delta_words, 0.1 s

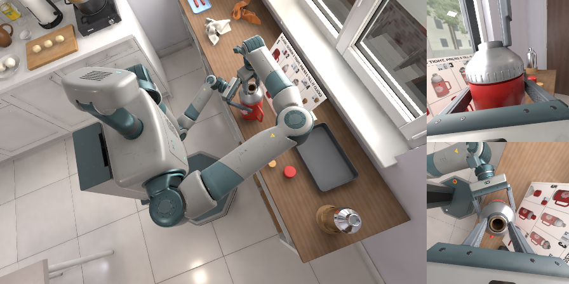R 50 907 574, 0 100 0, 81 0 59, 61. L 70 1007 562, 87 0 -49, -49 0 -87, 118. Base. Camera 1174, -14 94 32, 99 15 0

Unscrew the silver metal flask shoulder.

R left 2 near 1 tipaway 0 close 19 L right 0 tipaway 0 close 10 B500500500
